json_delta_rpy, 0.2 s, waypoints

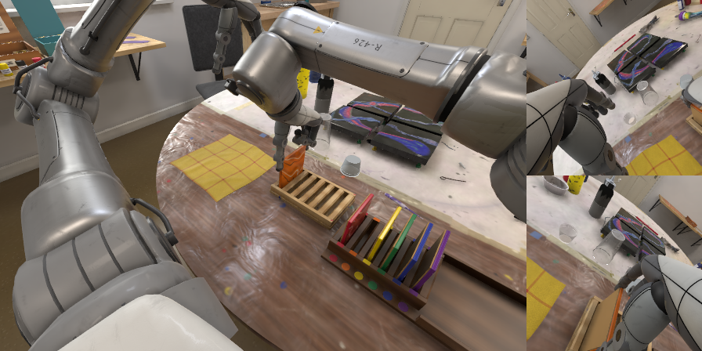R 459 353 96, 0 0 -100, 100 5 0, 59, tips 10 -1 134, 17 99 135, 7 48 68, -11 47 60. L 445 507 262, 0 0 -100, -100 0 0, 104, tips 9 10 133, 25 -112 135, 7 -113 135, -11 -113 131. Base. Head 48 40. Camera 110 67 414, 51 56 -65, 74 -67 0

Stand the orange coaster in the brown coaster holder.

{"right": {"position": {"x": 0.3, "y": 0.3, "z": 8.9}, "grip": 0.42, "thumb": {"thumb_x": 1.0, "thumb_y": 19.0, "thumb_z": 1.0}, "index": {"index_x": 0.6, "index_y": -18.5, "index_z": 0.1}, "middle": {"middle_x": 0.0, "middle_y": 0.0, "middle_z": -0.1}, "ring": {"ring_x": 0.0, "ring_y": 0.1, "ring_z": 0.0}}, "left": {"position": {"x": -0.1, "y": -0.1, "z": 0.1}}}
